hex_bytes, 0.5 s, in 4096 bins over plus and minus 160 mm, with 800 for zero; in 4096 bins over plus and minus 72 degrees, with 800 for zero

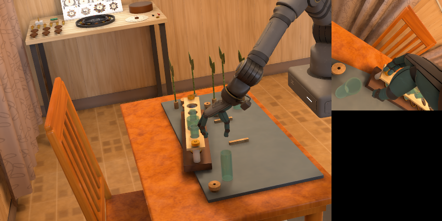R 75 692 1245, 0 100 0, -98 0 17, 48, tips 13 9 105, 18 69 106, 3 70 105. Base. Camera 845, -5 43 90, 99 11 0

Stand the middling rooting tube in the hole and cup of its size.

93570591780280A7DC663800800800800800800800800800800800800
